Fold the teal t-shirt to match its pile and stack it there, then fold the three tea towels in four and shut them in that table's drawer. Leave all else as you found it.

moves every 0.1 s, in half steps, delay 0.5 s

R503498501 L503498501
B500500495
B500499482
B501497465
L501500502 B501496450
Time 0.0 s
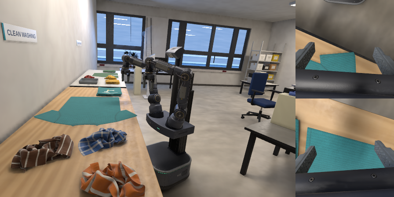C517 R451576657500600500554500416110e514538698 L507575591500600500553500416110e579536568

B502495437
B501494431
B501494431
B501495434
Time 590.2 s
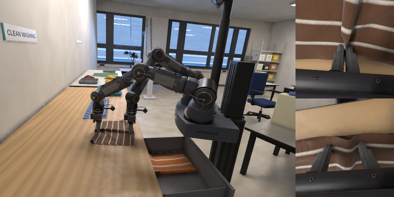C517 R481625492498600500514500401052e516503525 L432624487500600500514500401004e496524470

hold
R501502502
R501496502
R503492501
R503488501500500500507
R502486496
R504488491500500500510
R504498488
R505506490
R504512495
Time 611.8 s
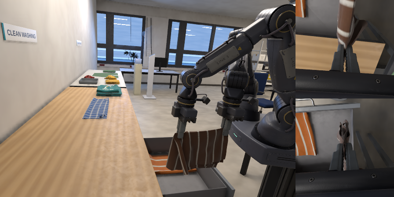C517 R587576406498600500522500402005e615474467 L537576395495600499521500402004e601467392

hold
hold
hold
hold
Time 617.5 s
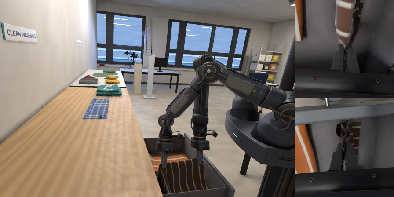C517 R580637437505595470521469407005e580509485 L531637427501595469522469407004e575517441

R498536520487500499500 L497538521487500499500
R498538520487500499500 L496538517487500499500
R498536515489500498500 L497536514487500499500
R500528512491500496500 L498530511490500499500
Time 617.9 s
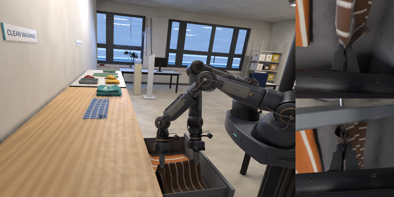C517 R578643443506592461521460410005e575519501 L529643433504592461522461411003e576528447

R500518507492500498500 L500520507494500499500
R499510503 L501508502
hold
R502498499
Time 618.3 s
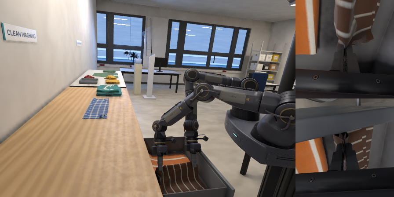C517 R578652448508587451520451415005e576537521 L528652438506587451521451416003e577547449

hold
hold
hold
R501498497 L502498496
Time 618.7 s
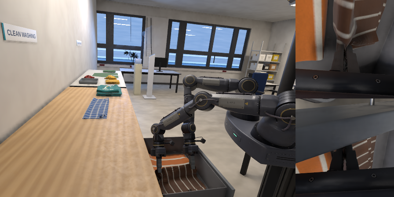C517 R577656450510585448519447418005e578544527 L528656439507585448521447417003e578553449

R501500494
hold
hold
hold
R501500502500500500509 L500500500498498501514
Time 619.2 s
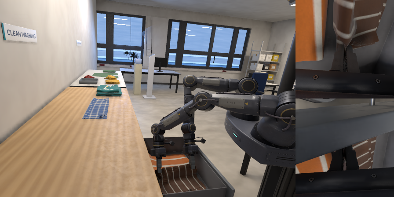C517 R577656450509585448519447418005e578544527 L528656439506585448521448417003e578553449

R499502503500500500519 L499502503500498500521
R499502506 L500502504500500500500
R499502506 L502502506
R500500504 L500500504
R501498502 L499498503
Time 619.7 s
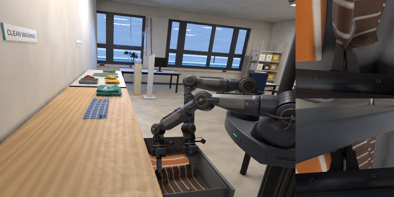C517 R577656449510585448519447418005e578544526 L528656439506585448521448417003e577552449

R501496502 L499496503
hold
R501498502 L501498502
R499496503 L501496502
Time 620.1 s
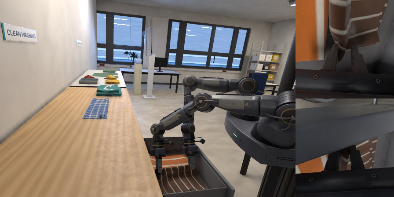C517 R577657451510585448519447418023e578544528 L527657440507585447521447418024e578554448

R499488510 L499486510
R497476518 L498474520
R495462529e517474541 L497462533500500500500
R495454537e522470550 L499456539
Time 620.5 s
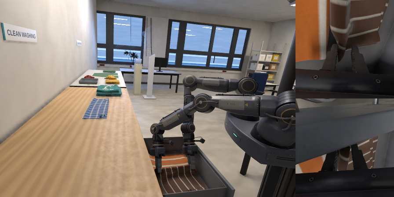C517 R577656451510585448519447418024e579544528 L527657441507585447521447418024e578555448

R493448540e525464550 L498450542
R495446537503500501506e524456542 L497446540500500500505
R499446524507500500500e511442510 L502448525506500501500
R500444512513500501500 L504444510513500501500
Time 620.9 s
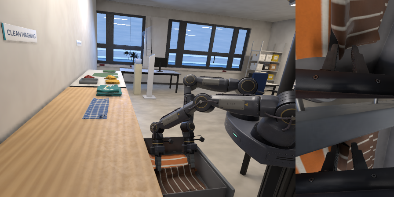C517 R576654453509585448519447418024e580542531 L527654443507585447521447418024e578554449

R501442502517500504500 L503440498519500504500
R503444498520500506503 L506446494522502505506
R506444494522500505500 L506444494522502505500
R506442491524500504503 L505440490522502505503
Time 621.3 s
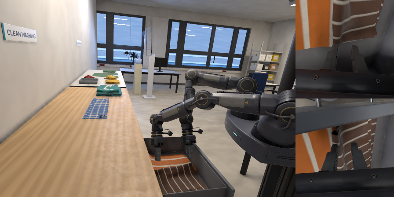C517 R574643462509585449519448417024e584531540 L526644452507585447521447418024e579548452

R507442486524500504500 L505438485522500505500
R510438482522500505503 L507438481522500505503
R513440475522500505500 L508438476522502505500
R513442473522500505500 L511440472521502503500
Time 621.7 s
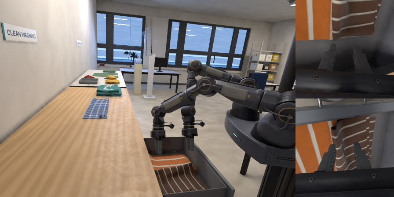C517 R575633463507590458520457412032e583516531 L526634453504590457522458412032e580531453

R512454474518500503500 L509452473518500503500
R507468481513500501500 L506466480511500502500
R504484491506500501500 L504484491
R503494498501500502504 L502492499502500499505
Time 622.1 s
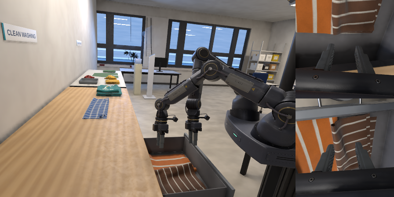C517 R576619460503597474521474406038e588492509 L527620450500597474522475406038e581507445

L502498499
hold
L502500499
L503498501498500501497
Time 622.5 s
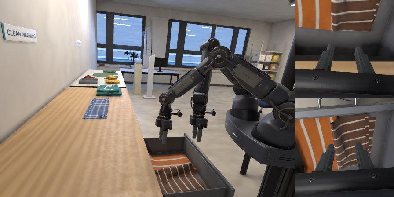C517 R578611456501599485521485403038e593485500 L528612445497599485522486403038e582497438

hold
L502498499500500500500
hold
R502500499500500500503
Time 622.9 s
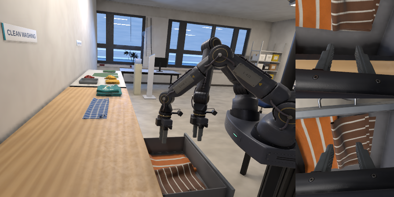C517 R578610456501599486521486403042e594484499 L528611445498599486522486403043e582497437

hold
B502498500
B507496499
R500498500500500500503 L501500502 B513492498
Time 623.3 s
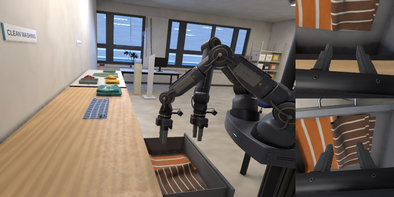C517 R578610456501599486522486403042e594484499 L528611445498599485522486403042e582497437

R498500501500500500494 B518489497
B522485497
B527482496
R503498501500500500504 B532479495
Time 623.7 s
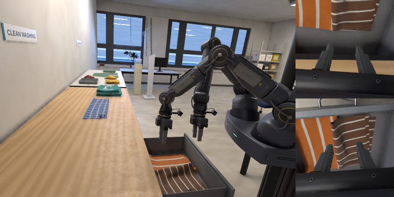C517 R578610456501599486522486403045e593484499 L528611445498599485522486403041e582497437

B536476494
B541473494
B544471494
B549468493
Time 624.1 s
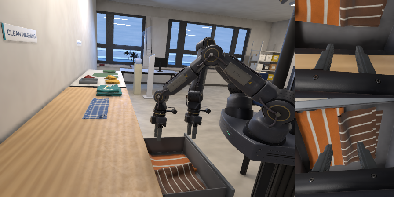C517 R570610463501599486521486403045e587484505 L521611453498599485521486403041e575497443

B552465492
B556463491
B558462491
B560461491
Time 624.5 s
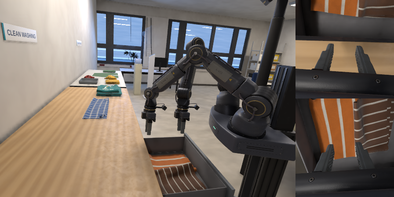C517 R557610477501599486519486403039e575484518 L507611467498599485520486403041e562497456

B562459491
B562459491
B565457490
B563458490
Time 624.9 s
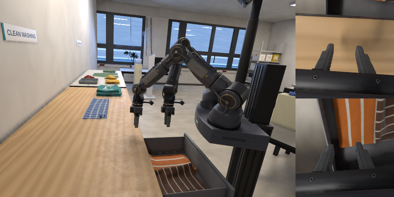C517 R538610497500599486517486402039e558484537 L488611488497599485517486402041e543497475

B565457490
B565457490
B562458490
B562459491
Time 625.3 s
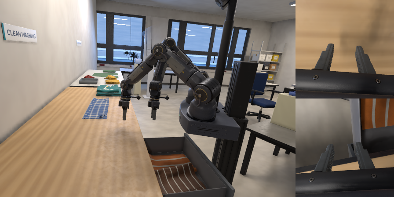C517 R516610520500599486514486402039e537484560 L466611513497599485515486402041e521497499

B561460491
B559461491
B557462491
B554464492
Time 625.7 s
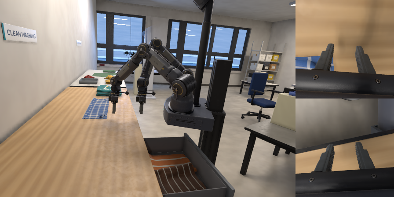C517 R494610546500599486511486402039e516484585 L443611541497599485512486402041e499497524

B550467492
B547469493
B543472494
B539474494
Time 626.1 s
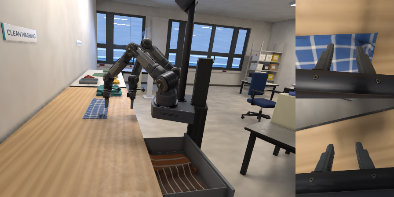C517 R474610570499599486509486401039e498484608 L424611566496599486509486401041e478497548

B536476494
B530480495
B526483497
B521487497
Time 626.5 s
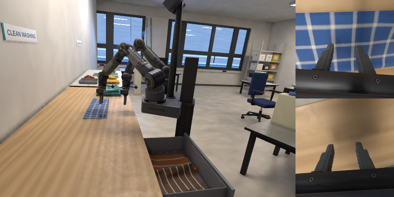C517 R458610591499599486507486401039e482484629 L408611588496599486507486401041e461497570

B516490498
B510493498
hold
hold
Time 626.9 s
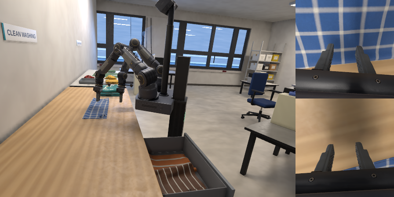C517 R447610606499599486505486401039e470484646 L396611604496599486505486401041e448497587

hold
hold
hold
hold
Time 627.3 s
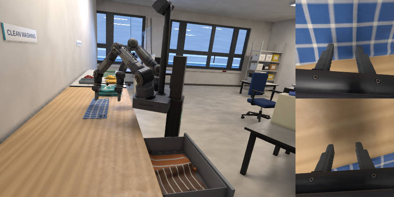C517 R444610611499599486504486401039e466484651 L393611609495599486505486401041e445497592

hold
R502498499503500501504 L501498497502508499500
L498498497502518499505
R499498498506498501500 L497498495504526500500
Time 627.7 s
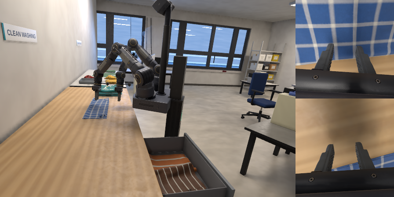C517 R444610611498599486504486401039e467484651 L393611609495599486505486401041e445497592

R499500498507498500500 L495498496504532500503
R501500497507500500500 L496498493504536500500
R499500498507500500500 L496498493506538498500
R499498498508498502500 L497498495506536498500
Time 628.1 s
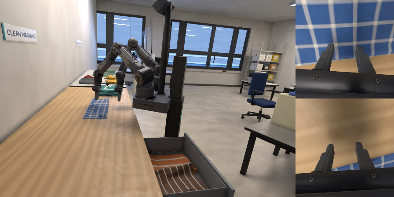C517 R444610611498599487505487401043e467484650 L393611609495599487499487401041e444496591

R499498498508498502504 L496500493504536500500
R498500497507498500500 L497500495504536500500
R498500497507498500500 L497498495506536498504
R498500497508500502500 L496498493506536498500
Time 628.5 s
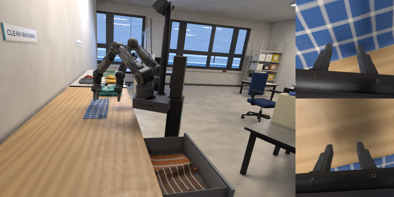C517 R443610611498600491505491401043e467483647 L392611608493599491478490403044e442495587

R496498498508500502503 L496498493506536498505
R495500496507498500500 L496498493504536500500
R495500496507498500500 L497500495504536500506
R496500498508498502500 L497500495506538498500
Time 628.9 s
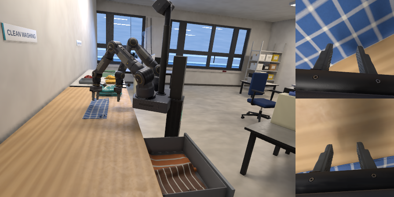C517 R442610610498600497507497400043e467483642 L390611607492600497453493412044e439494581

R494498499508498502500 L497498495506536498500
R496500498504498500505 L496498493502536499500
R496500498502500499504 L497498495499536498503
R496500498 L497498495497536499500
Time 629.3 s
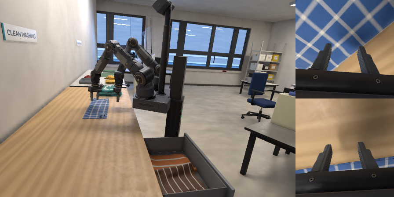C517 R441611609497600502507502400047e467483638 L389611605493600502432497427050e435493574

R493500497498500501505 L498498497497536499500
R493500497497498499500 L497500495497538499500
R494500499497498499500 L495502496497538499500
R493502497 L495500496498536501500
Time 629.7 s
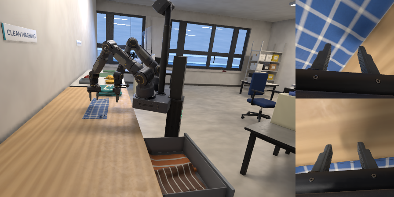C517 R440611609497600506509507401046e466483634 L388611604496600506415499447053e432494567

R492502495498498501503 L497500495497536502503
R492502495 L498500494498536501500
R491500496497500499500 L498502494497536499505
R489502498497500499500 L497500495497536499500
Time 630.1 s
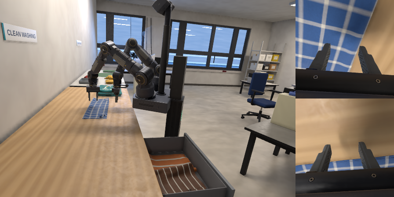C517 R438611609497600505509506401050e465484635 L387611603498600505404499471053e430496564

R489502498497498499503 L497500495496538500500
R489502498 L497502495497536499500
R491500496 L498502494497536499500
R491502496 L497502495498536501500
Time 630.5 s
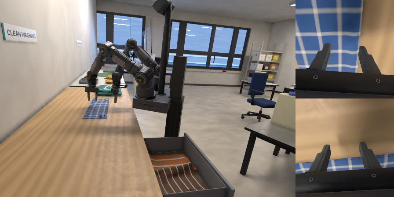C517 R436611608497600504510505401053e464485636 L386612602499600504400499497057e428498562

R488502496498498501500 L498502494498536501503
R488502496497498499500 L500502496497536499500
R488502496497498499503 L500502496497536499500
R485502495 L498504497498538501500
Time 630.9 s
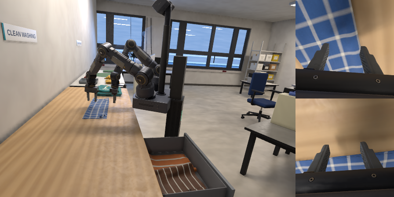C517 R434612607498600503511503401056e463487637 L385612601500600502403500523058e426500560

R482504495500498500504 L498504497500538500500
R480504494 L500504496500538500500
R481504496498498501506 L498504494500536500500
R481504496 L500504496501536502500
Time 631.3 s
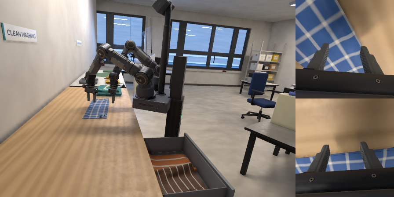C517 R431613606498600502512502401056e462489638 L384613600500600500412500548061e425501558

R482506495498498501500 L501504497501536502503
R481508496 L502506496500536500500
R479508497500498500500 L501508494500536500500
R481508496 L501508497500536500500
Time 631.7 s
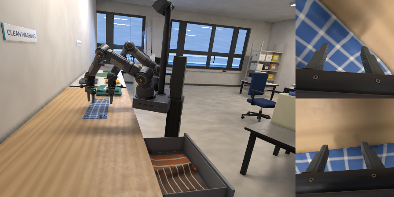C517 R427614605498600501513501401063e460491638 L383614599500600500429500570061e424503556

R480508494498498501504 L501508497500536500500
R480508494498500501500 L502508496500536500500
R481510496 L502508496500534500500
R486508497500500500497 L502506496500528500500
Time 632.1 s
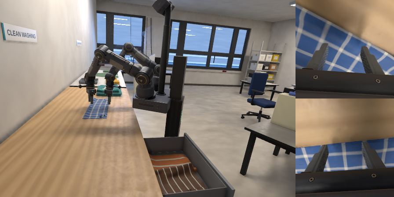C517 R422615604498600500514501401062e458494639 L383616598500600500449500586061e422505553

R490506499 L501504497500518500500
L502500499500510500500
R500500500
L503498501
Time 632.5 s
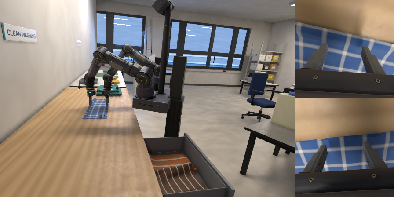C517 R418617603498600500515500401066e456498639 L383618597500600500473500596064e421508551

hold
hold
hold
hold
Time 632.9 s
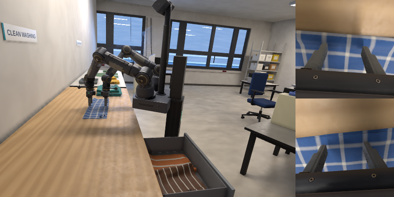C517 R416619602498600500515500401066e454501638 L383619597501600500485500599064e420509550

hold
hold
hold
hold
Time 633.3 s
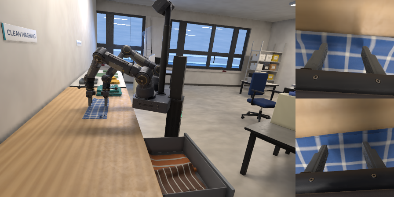C517 R416619602498600500515500401064e454501638 L383619597501600500485500599064e420509550

R502498503 L502498503
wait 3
R502502499 L503504501
R502506499 L503508501
R501512502 L502512499
R501514502 L502512499
R503516501 L503514501
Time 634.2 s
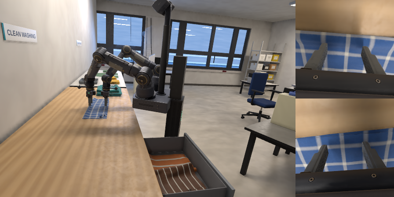C517 R416619603498600500515500401064e454501638 L383619597501600500485500599064e420509550

R502514499 L503514501
R502514499 L503514501
R500514500 L503514501
R503512501 L503510501
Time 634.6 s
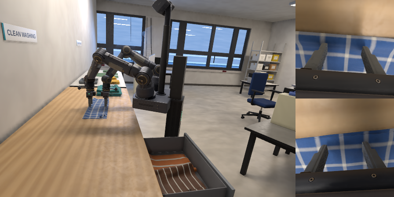C517 R416620603498600500515500401064e454501638 L383621597501600500485500599064e420510551

R503508501 L500506500
hold
hold
hold
